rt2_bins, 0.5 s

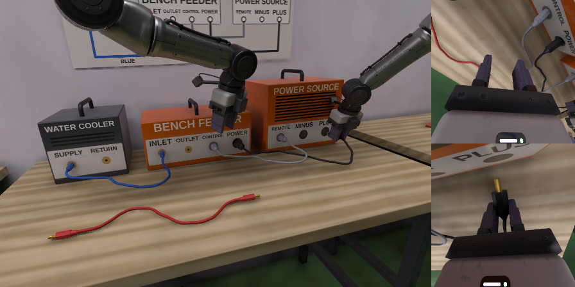R 215 -310 66, 29 0 -96, 0 -100 0, 23. L 139 155 177, 23 17 -96, 61 -79 0, 42. Base. Camera -475 338 351, 91 -24 -34, -26 -96 -4

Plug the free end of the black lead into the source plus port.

0 143 124 128 128 128 128 254 128 128 128 128 128 128 141 128 128 128
